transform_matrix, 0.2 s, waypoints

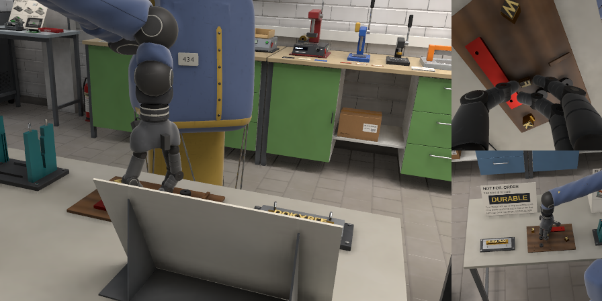R 702 -223 917, 0 1 -100, -40 92 0, 11, tips 0 -27 175, 15 21 178, -15 -7 163. Base. Camera 1599 -322 1358, -90 26 -35, 26 97 4
matrix: -0.915 -0.403 0.002 0.702 -0.403 0.915 0.006 -0.223 -0.004 0.005 -1.000 0.917; gripper: 0.011; thumb: 0.000 -0.027 0.175; index: 0.015 0.021 0.178; middle: -0.015 -0.007 0.163
base: 0.000 0.000 0.000

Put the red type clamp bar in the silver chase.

matrix: -0.916 -0.401 0.004 0.702 -0.401 0.916 0.008 -0.223 -0.007 0.006 -1.000 0.921; gripper: 0.012; thumb: 0.000 -0.026 0.177; index: 0.015 0.023 0.178; middle: -0.015 -0.008 0.164
base: 0.000 0.000 -0.001
